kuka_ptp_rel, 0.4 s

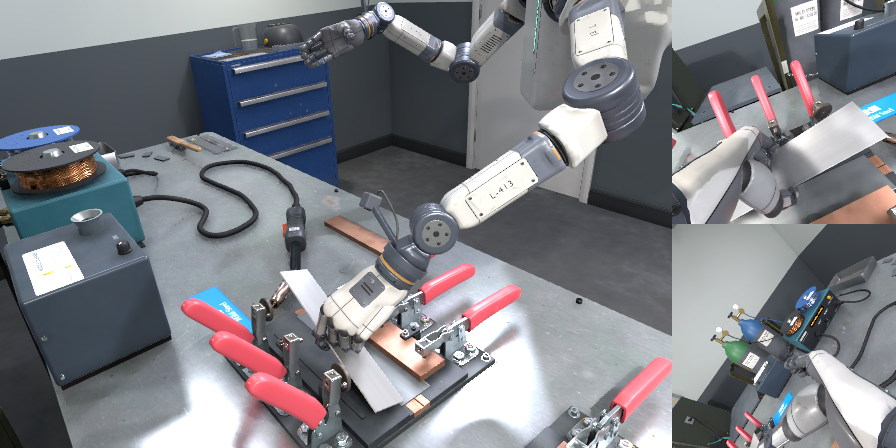R joints 31 33 -7 99 -96 58 -121, 527 -99 399, 3 99 -11, 98 -5 -20, 96, tips 15 -12 123, 21 106 124, 4 106 125, -13 107 122, -28 104 102. L joints 11 68 -36 64 64 -16 51, 443 524 65, 27 -23 -93, -71 -71 -3, 20, tips 15 -21 124, 16 -68 124, 7 -44 62, -10 -43 56, -22 -42 51. Torso joints 682. Camera 326 1082 547, 16 -87 -46, -99 -14 -8

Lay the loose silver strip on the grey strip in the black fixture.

L: PTP_REL {A1 1.60, A2 -1.45, A3 -1.21, A4 -2.51, A5 3.26, A6 0.18, A7 -4.33}
L: GRIP(4.8)
